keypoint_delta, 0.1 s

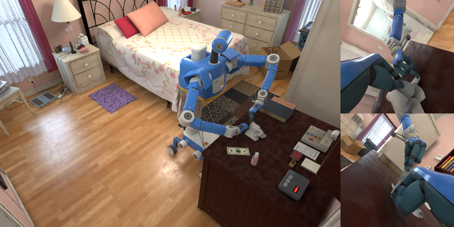R 558 1280 1242, 45 86 25, 75 -52 41, 0, tips 21 44 81, 17 47 124, 6 43 74. L 607 1205 1282, -4 88 -47, 71 36 61, 0, tips 13 -40 125, 17 -52 126, 6 -45 62. Base. Camera 2121, -1 66 76, 100 2 0

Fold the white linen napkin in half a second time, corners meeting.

R500501500500501500500501500t500501501i500498499m500500500 L508500508493497495494496495t503481493i503519492m500501501 B500500500
